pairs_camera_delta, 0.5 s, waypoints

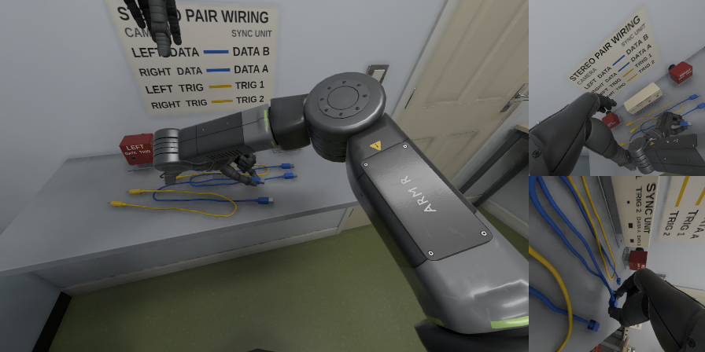R -30 8 527, 72 59 37, 14 -64 75, 4, tips 15 34 124, 15 60 126, 6 45 63, -10 41 57, -22 41 51. L -143 -203 287, -2 76 65, 25 64 -73, 96, tips 15 12 123, 21 -106 124, 4 -106 125, -13 -107 122, -28 -104 102. Base. Camera 396, 3 -75 -66

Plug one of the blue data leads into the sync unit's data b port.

R: position x=-2 y=-4 z=+5 rotation rx=+0.5 ry=-5.9 rz=-5.2 grip=-4 thumb thumb_x=+1 thumb_y=+10 thumb_z=-3 index index_x=+1 index_y=-9 index_z=-3 middle middle_x=+0 middle_y=+0 middle_z=-1 ring ring_x=+0 ring_y=+1 ring_z=-1 little little_x=+0 little_y=+0 little_z=+0 | L: position x=+0 y=+0 z=+0 rotation rx=+0.0 ry=-0.1 rz=+0.1 | base forward=+0 left=+0 turn_left=+0.0
